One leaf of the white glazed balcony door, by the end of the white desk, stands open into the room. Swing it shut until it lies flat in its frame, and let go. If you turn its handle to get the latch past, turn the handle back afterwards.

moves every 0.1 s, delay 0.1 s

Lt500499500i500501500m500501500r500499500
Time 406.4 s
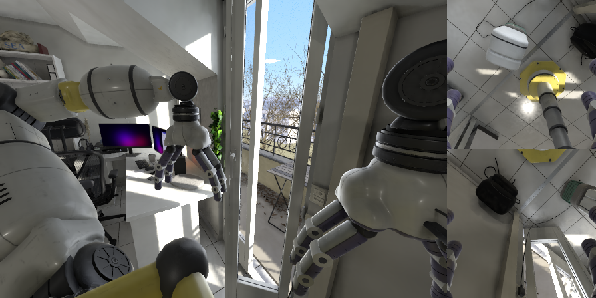C516 R566577305500600500405500530202t529383735i529616735m471616735r471384735e626500204 L470571387500600500595500470201t529617735i529383734m471383734r471617734e356505360

L503497503503500499500t500488500i500512500m500512500r500488500
L508492507508499498500i500512500m500512500r500488500
L513487512513498497500t500490500i500511500m500511500r500489500
L517484517517498496500t500494500i500511500m500511500r500489500
L521481521518498496500t500495500i500511500m500511500r500489500
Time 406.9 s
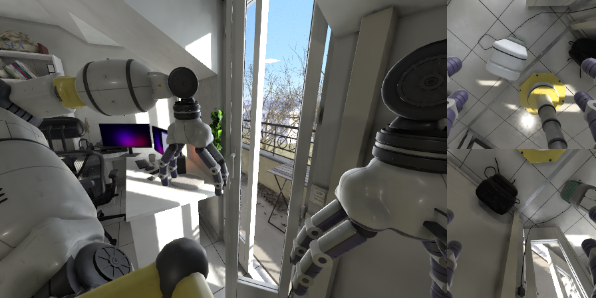C516 R565577305500600500405500530202t529383735i529616735m471616735r471384735e626500204 L474568391502599513596502472181t529604735i529397735m471397735r471603735e357502358

L524479525519498495500t500494500i500511500m500511500r500489500e508491501
L526477527519498494500t500493500i500511500m500511500r500489500e509498509
L525478528519498494500t500492500i500511500m500511500r500489500e509494504
L525478529519499494500t500492500i500511500m500511500r500489500
L527477529520499495500t500492500i500511500m500511500r500489500e512492506
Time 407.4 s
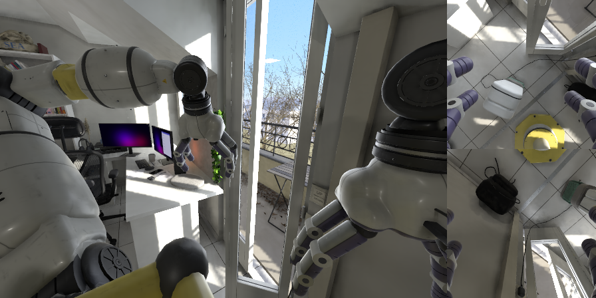C516 R565577305500600500405500530202t529383735i529616735m471616735r471384735e626500204 L486556406507589544597504477152t529592735i529415735m471415735r471585735e363495358

L526478529520499494500t500492500i500512500m500512500r500489500e513498513
L526480532520498494500t500491500i500512500m500512500r500488500e513495509
L524481532519499494500t500491500i500512500m500512500r500488500e513492505
L524480530519499495500t500490500i500512500m500512500r500488500e514501517
L522482531520499495500t500490500i500512500m500512500r500488500e514502518
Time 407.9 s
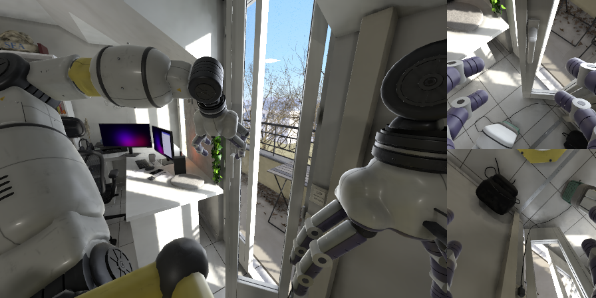C516 R565577305500600500405500530202t529383735i529616735m471616735r471384735e625500204 L499544423510570571598503482121t529579735i529432735m471432735r471568735e372489361

L520487534520499495500t500490500i500512500m500512500r500488500
L517489531520499495500t500490500i500512500m500512500r500488500
L513492525518499495500t500489500i500512500m500512500r500488500
L509496522516499496500t500488500i500512500m500512500r500488500
L506500519513500497500t500488500i500512500m500512500r500488500
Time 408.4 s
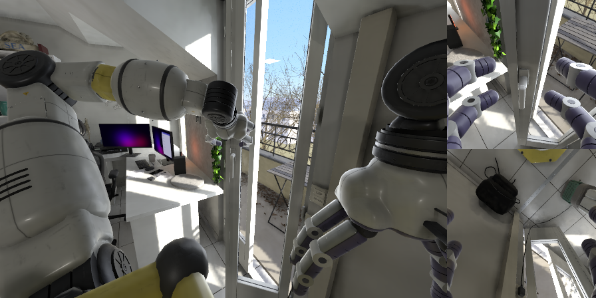C515 R566577305500600500405500530202t529383735i529616735m471616735r471384735e626500204 L508537440511543589599501487086t529562735i529450735m471450735r471550735e381486367

L503500511508500498500t500488500i500513500m500513500r500487500
L500500504t500487500i500512500m500512500r500487500
Lt500487500i500513500m500513500r500487500
Lt500487500i500513500m500513500r500487500
Lt500487500i500513500m500513500r500487500
